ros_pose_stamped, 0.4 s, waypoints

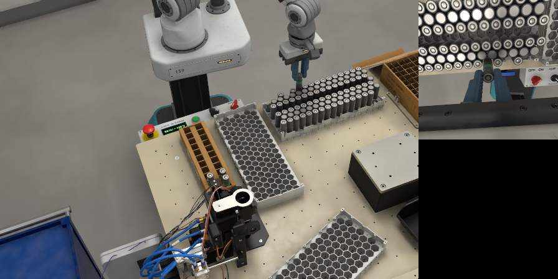R 441 283 123, -1 0 -100, 14 -99 0, 17. Camera 1484 -107 1144, -65 6 -76, 21 97 -9
pose: {position: {x: 0.4414, y: 0.2827, z: 0.1231}, orientation: {x: 0.997, y: 0.071, z: -0.003, w: 0.001}}
gripper: {position: 0.0168}

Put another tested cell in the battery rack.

pose: {position: {x: 0.4416, y: 0.2828, z: 0.0994}, orientation: {x: 0.997, y: 0.071, z: -0.002, w: 0.000}}
gripper: {position: 0.0000}
